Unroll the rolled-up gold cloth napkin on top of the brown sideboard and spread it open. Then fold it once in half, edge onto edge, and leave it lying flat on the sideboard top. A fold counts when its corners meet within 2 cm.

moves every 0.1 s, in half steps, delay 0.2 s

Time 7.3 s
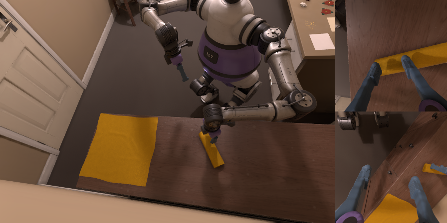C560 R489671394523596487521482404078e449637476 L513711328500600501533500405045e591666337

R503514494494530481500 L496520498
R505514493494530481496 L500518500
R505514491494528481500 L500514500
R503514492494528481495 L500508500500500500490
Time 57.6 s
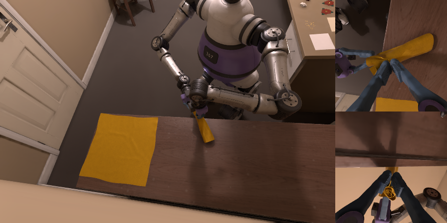C560 R501717364527504404596491527001e452704488 L504701351500600500531500405000e581663338

R480474500492496533500 L513472489498530500500
R478468498492494533500 L515468486498534500500
R477462496490492533500 L518466484498536500500e520474498
R479460496490490533500e484470502 L520466482496536500500e524464499
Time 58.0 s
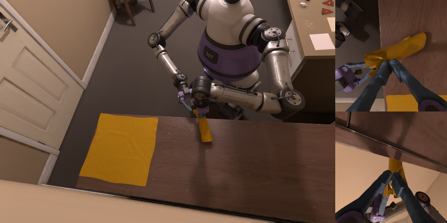C560 R496711364529504404594519529001e446695488 L507694349500600499505499400000e584661337

R479458496490492533500 L522466480496536500500e524472499
R481458494488492534500 L523466473494534501500
R483452490488492534500 L523466469494534501500
R483450488488492534500 L524468465492534501500
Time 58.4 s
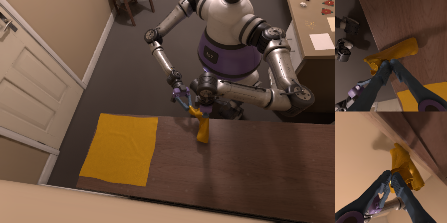C560 R491701362535503406583546532001e444690489 L512686344498600496478496403000e589655337

R482444484488492534500 L528466457490534501500e532478503
R486446481488492534500 L529466453488534501500e537472504
R488442481488492534500 L529466451488534501500
R490442481488492534500 L527468449486534500500
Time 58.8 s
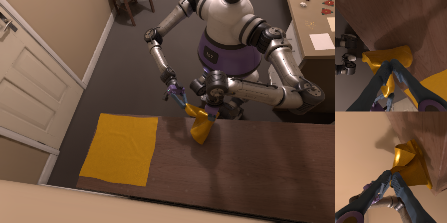C560 R487689359539504408566568531001e444689487 L518678335496599490453489412000e596651338

R492442481486492534500 L523468451486534500500
R494442481485492532500 L521464451486534498500
R496442480485492532500 L519464452486534498500
R498440478483490532500 L517466452488534497500
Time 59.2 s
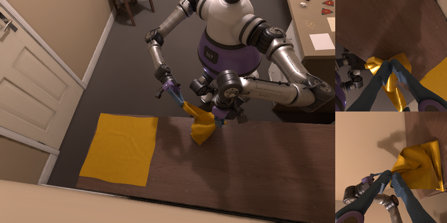C560 R485676355544506410544586527001e446687482 L523671323492598481432481429000e601649338

R498440478483490532500 L517466450485534496500
R498440478483492532500 L515466452485534496500
R498440480483492532500 L513466454485534496500
R498444480483492532500 L513468454483532494500
